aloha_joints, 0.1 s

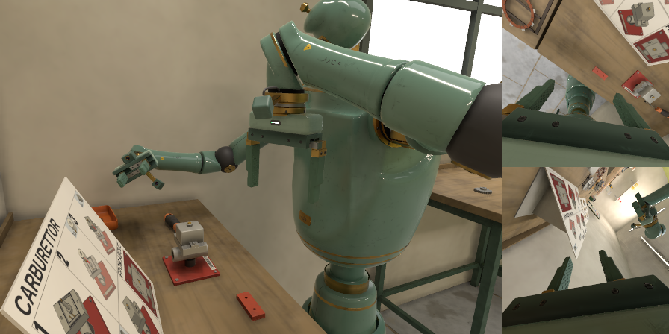R joints 45 29 -24 70 150 -86 -26, 565 -146 213, 14 99 0, -86 12 49, 50. L joints 98 60 -70 131 155 -134 -27, 339 243 283, 0 0 -100, 50 -87 0, 110. Torso joints 370. Base. Camera 575 730 444, -34 -91 -23, -94 34 3
[1.704, 1.051, -1.222, 2.290, 2.704, -2.335, -0.478, 1.00, 0.777, 0.509, -0.424, 1.216, 2.621, -1.507, -0.454, 0.45, 0.370, 0.000, 0.000, 0.000]

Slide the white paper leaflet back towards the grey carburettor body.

[1.706, 1.051, -1.223, 2.292, 2.706, -2.334, -0.475, 1.00, 0.776, 0.511, -0.423, 1.220, 2.621, -1.505, -0.453, 0.45, 0.370, 0.022, 0.002, 0.044]
